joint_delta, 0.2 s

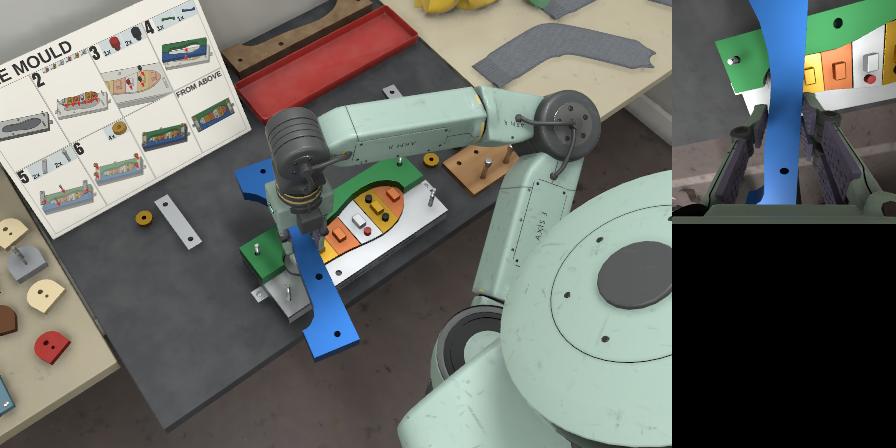R joints 62 112 -65 125 -58 96 84, 559 49 138, 1 0 -100, -23 -97 -1, 33. Torso joints 579. Base. Camera 143 312 1038, 39 -31 -87, -60 -80 2

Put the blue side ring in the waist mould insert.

R560501516518512501642485 T501 B500500500
